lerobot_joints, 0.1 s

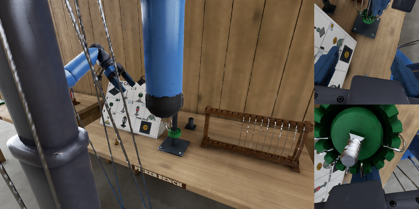R joints -25 -10 115 0 -104 89, 350 -92 967, 3 1 -100, -90 -43 -3, 5. L joints 4 -14 124 44 -104 -75, 353 83 1057, 6 -67 -74, -100 -9 0, 94. Torso joints 841. Base. Camera -331 -381 1309, 84 38 -40, 40 -92 -3
{"right_j1.pos": -24.7, "right_j2.pos": -9.9, "right_j3.pos": 115.3, "right_j4.pos": -0.3, "right_j5.pos": -103.7, "right_j6.pos": 89.1, "right_grip.pos": 5, "left_j1.pos": 3.6, "left_j2.pos": -13.7, "left_j3.pos": 124.5, "left_j4.pos": 43.8, "left_j5.pos": -104.3, "left_j6.pos": -74.6, "left_grip.pos": 100, "t1.pos": 841.2, "forward.pos": 0.0, "left.pos": 0.0, "turn_left.pos": 0.0}

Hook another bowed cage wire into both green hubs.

{"right_j1.pos": -24.7, "right_j2.pos": -10.0, "right_j3.pos": 114.7, "right_j4.pos": -0.3, "right_j5.pos": -103.0, "right_j6.pos": 89.1, "right_grip.pos": 0, "left_j1.pos": 3.6, "left_j2.pos": -13.7, "left_j3.pos": 124.5, "left_j4.pos": 43.8, "left_j5.pos": -104.3, "left_j6.pos": -74.6, "left_grip.pos": 100, "t1.pos": 841.2, "forward.pos": 0.0, "left.pos": 0.0, "turn_left.pos": 0.0}
